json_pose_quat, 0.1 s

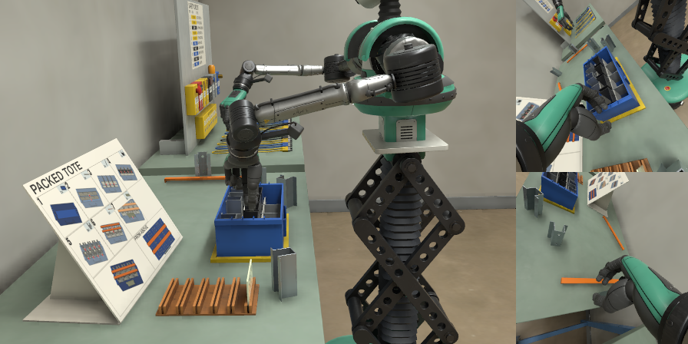R 480 -342 178, 0 0 -100, 50 87 0, 24, tips 15 27 124, 23 66 125, 6 67 125, -10 40 66, -21 40 59. L 373 442 153, 1 -1 -100, -13 99 -1, 24, tips 15 -27 124, 23 -66 125, 6 -66 125, -10 -40 66, -21 -39 59. Base. Camera 278 1549 507, 7 -97 -25, -100 -6 -4
{"right": {"position": [0.480, -0.342, 0.178], "rotation": [0.001, 0.259, 0.966, -0.001], "gripper": 0.024, "thumb": [0.015, 0.027, 0.124], "index": [0.023, 0.066, 0.125], "middle": [0.006, 0.067, 0.125], "ring": [-0.010, 0.040, 0.066], "little": [-0.021, 0.040, 0.059]}, "left": {"position": [0.373, 0.442, 0.153], "rotation": [0.004, -0.064, 0.998, -0.006], "gripper": 0.024, "thumb": [0.015, -0.027, 0.124], "index": [0.023, -0.066, 0.125], "middle": [0.006, -0.066, 0.125], "ring": [-0.010, -0.040, 0.066], "little": [-0.021, -0.039, 0.059]}, "base": [0.000, 0.000, 0.000]}

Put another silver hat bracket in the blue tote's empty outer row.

{"right": {"position": [0.481, -0.343, 0.177], "little": [-0.021, 0.039, 0.058]}, "left": {"position": [0.341, 0.492, 0.154], "rotation": [0.002, -0.112, 0.994, -0.002]}}
